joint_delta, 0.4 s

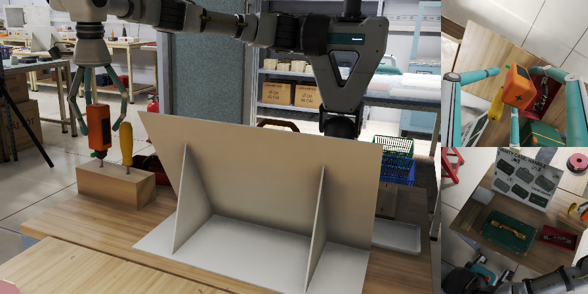R joints 110 48 -100 49 -84 96 0, 686 -438 954, 0 0 -100, -100 0 0, 64, tips 0 -39 200, 33 19 199, -33 19 199. Torso joints 261. Camera 1371 242 1222, -84 -43 -32, -46 89 1

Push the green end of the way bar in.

R458513501521498455508501t500500500i500500500m501500500
